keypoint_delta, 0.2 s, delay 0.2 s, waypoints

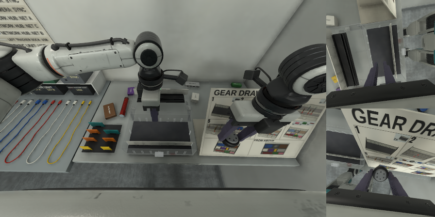R 234 357 154, 0 100 0, 100 0 0, 56. L -32 371 252, 0 100 0, -2 0 -100, 20. Base. Head 0 52. Camera 513, 0 79 62, 100 0 0

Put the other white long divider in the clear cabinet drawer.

R500500501507500498493500499 L502491576499499500498499500 B499500500 E505498
